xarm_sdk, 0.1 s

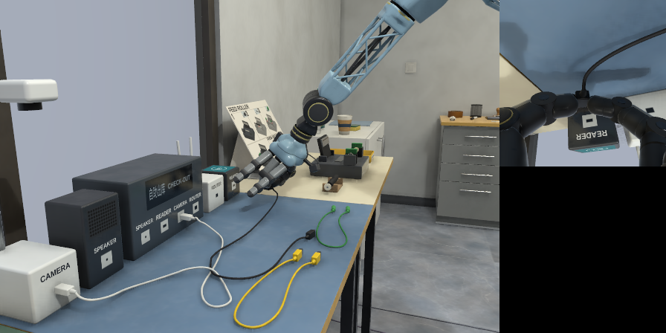R 680 -571 54, 49 -21 -85, 55 83 12, 9, tips 0 -17 158, 30 126 156, 0 15 160, -30 126 156. Camera 603 678 382, 11 -97 -21, -99 -11 -1
arm.set_servo_cartesian([680.4, -570.5, 54.1, 172.3, 31.1, 142.5])
arm.set_gripper_position(52)
arm.move_thumb(0.0, -17.4, 158.0)
arm.move_index(30.3, 126.1, 155.7)
arm.move_middle(0.0, 15.3, 160.3)
arm.move_ring(-30.3, 126.0, 155.8)

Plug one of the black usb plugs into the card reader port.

arm.set_servo_cartesian([692.1, -580.8, 51.0, 171.1, 31.6, 148.8])
arm.set_gripper_position(0)
arm.move_thumb(0.0, -8.9, 153.2)
arm.move_index(30.3, 126.4, 155.6)
arm.move_middle(0.0, 2.8, 153.6)
arm.move_ring(-30.3, 126.4, 155.7)
